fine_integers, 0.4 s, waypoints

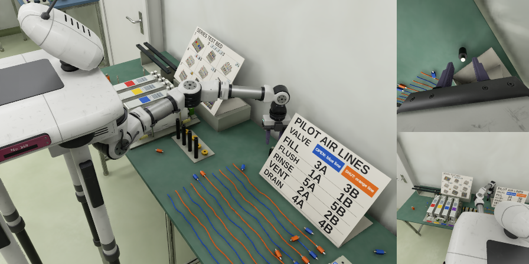R 896 -126 89, -5 -9 -99, 87 -50 0, 44. Base. Camera 6 -918 1082, 41 65 -64, 85 -53 1
89589,-12586,8919,26704,15501,-1369,4367,0,0,0

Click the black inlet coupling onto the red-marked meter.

89313,-13103,3561,26705,15498,-1357,4367,2,12,1
